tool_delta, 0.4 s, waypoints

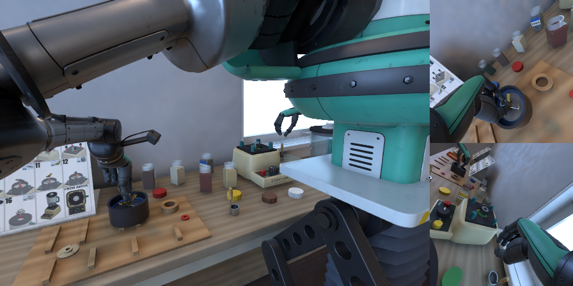R 305 193 941, -26 96 2, -96 -26 6, 10, tips 15 35 124, 21 59 125, 4 60 125, -12 60 122, -27 62 109. L -248 264 523, 0 100 0, 27 0 -96, 3, tips 14 -33 124, 16 -59 125, 7 -44 70, -10 -40 62, -21 -39 56. Base. Camera 343, -1 24 97, 100 3 0

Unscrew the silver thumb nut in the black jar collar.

R500500500500500500501t500500500i500500500m500500500r500500500l500500500 L500500501500500464497t503487496i502513496m500500495r500500496l500500497 B500500500
